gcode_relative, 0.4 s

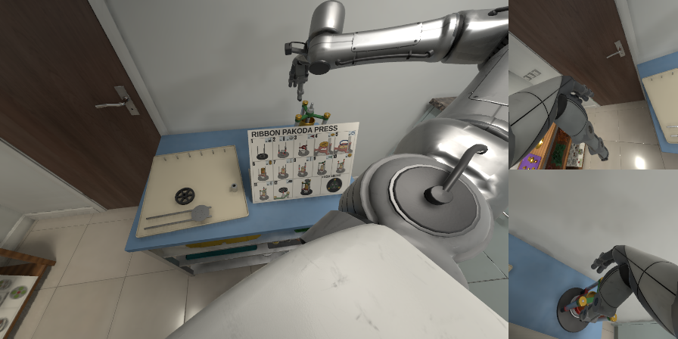R 549 -537 340, 0 -1 -100, 84 -54 1, 87, tips 10 -1 134, 26 103 135, 7 103 135, -11 43 71. L 583 313 465, 0 0 -100, -100 0 0, 104, tips 9 10 133, 25 -112 135, 7 -113 135, -11 -113 131. Base. Head -35 50. Camera 117 -44 641, 52 -37 -77, -57 -82 0

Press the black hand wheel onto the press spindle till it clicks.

T1 G91 G1 X9.5 Y113.3 Z-15.6 A0.2 B-0.1 C6.6 S94.2
